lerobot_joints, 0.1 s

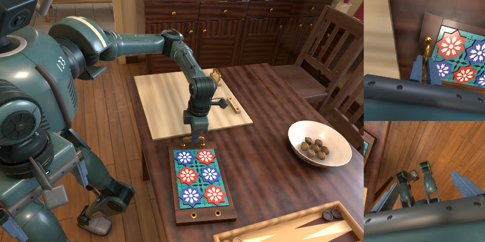R joints 114 55 -78 125 -60 107 -94, 310 -201 290, 0 0 -100, -18 -98 0, 110. L joints 71 58 -75 112 80 -93 81, 422 256 70, 0 0 -100, 49 -87 0, 10. Torso joints 304. Base. Camera 563 -332 701, -23 70 -68, 92 38 8
{"right_j1.pos": 114.0, "right_j2.pos": 55.5, "right_j3.pos": -78.0, "right_j4.pos": 125.2, "right_j5.pos": -59.5, "right_j6.pos": 106.7, "right_j7.pos": -93.8, "right_grip.pos": 100, "left_j1.pos": 71.2, "left_j2.pos": 57.9, "left_j3.pos": -74.7, "left_j4.pos": 111.7, "left_j5.pos": 80.5, "left_j6.pos": -92.9, "left_j7.pos": 81.5, "left_grip.pos": 9, "t1.pos": 304.4, "forward.pos": 0.0, "left.pos": 0.0, "turn_left.pos": 0.0}

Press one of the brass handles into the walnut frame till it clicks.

{"right_j1.pos": 114.0, "right_j2.pos": 55.5, "right_j3.pos": -78.0, "right_j4.pos": 125.2, "right_j5.pos": -59.5, "right_j6.pos": 106.7, "right_j7.pos": -93.8, "right_grip.pos": 100, "left_j1.pos": 70.8, "left_j2.pos": 57.8, "left_j3.pos": -74.9, "left_j4.pos": 111.7, "left_j5.pos": 80.1, "left_j6.pos": -92.5, "left_j7.pos": 81.5, "left_grip.pos": 0, "t1.pos": 304.4, "forward.pos": 0.1, "left.pos": -0.1, "turn_left.pos": 0.0}
